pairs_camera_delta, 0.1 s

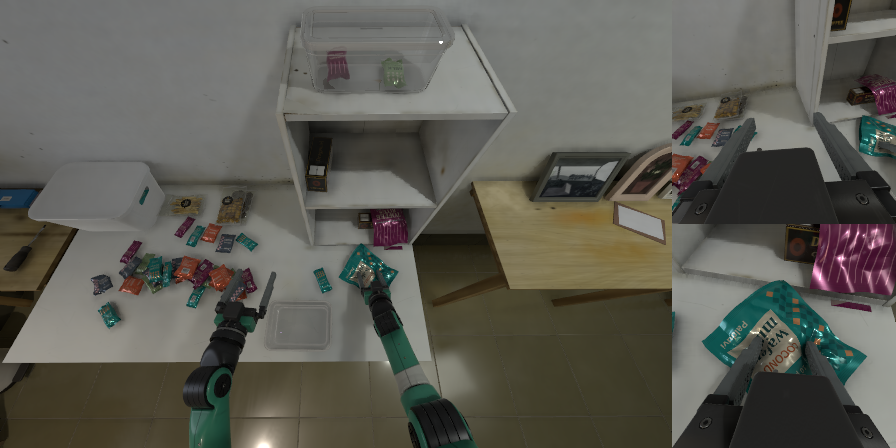R 121 187 825, -8 -34 94, 99 -9 5, 60. L -212 136 592, 8 -65 75, 100 8 -4, 80. Base. Head 0 63. Camera 838, 0 -46 -89

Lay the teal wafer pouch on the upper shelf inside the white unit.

R: position x=+0 y=+8 z=+0 rotation rx=-1.1 ry=+0.1 rz=+0.0 grip=-10 | L: position x=+0 y=+1 z=+0 | base forward=+0 left=+0 turn_left=+0.0
